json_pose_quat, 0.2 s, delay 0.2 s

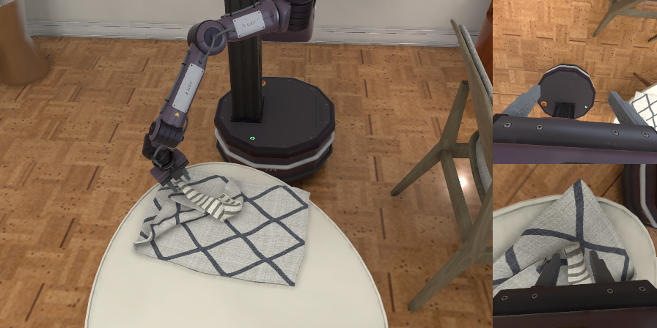R -271 -568 402, 18 21 -96, 64 72 27, 46. L 371 -49 876, 0 0 -100, 0 -100 0, 110. Camera 86 -1522 1489, -10 69 -71, 99 11 -3
{"right": {"position": [-0.271, -0.568, 0.402], "rotation": [0.046, 0.354, 0.925, 0.130], "gripper": 0.046}, "left": {"position": [0.371, -0.049, 0.876], "rotation": [0.001, -1.000, 0.000, 0.000], "gripper": 0.110}}

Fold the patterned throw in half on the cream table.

{"right": {"position": [-0.268, -0.565, 0.386]}, "left": {"position": [0.371, -0.049, 0.875]}}
